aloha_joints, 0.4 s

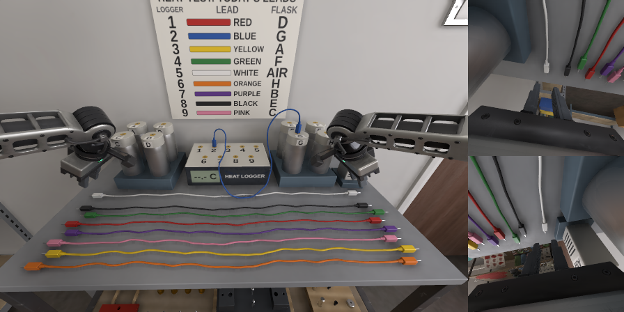R joints 103 48 -111 89 -111 94 -55, 519 -384 869, 12 -54 -83, 99 11 7, 22. L joints 105 48 -112 87 -111 90 -63, 537 385 882, 19 52 -83, -97 23 -7, 24. Torso joints 300. Base. Head -3 31. Camera 130 -4 1196, 85 -4 -52, -4 -100 0
[1.840, 0.834, -1.963, 1.524, -1.936, 1.579, -1.094, 0.22, 1.803, 0.837, -1.946, 1.545, -1.931, 1.647, -0.963, 0.20, 0.300, 0.000, 0.000, 0.000, -0.044, 0.550]

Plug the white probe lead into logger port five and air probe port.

[1.766, 0.759, -2.030, 1.469, -2.045, 1.540, -1.124, 0.22, 1.755, 0.767, -2.004, 1.505, -2.011, 1.641, -1.004, 0.20, 0.300, 0.000, 0.000, 0.000, -0.042, 0.551]
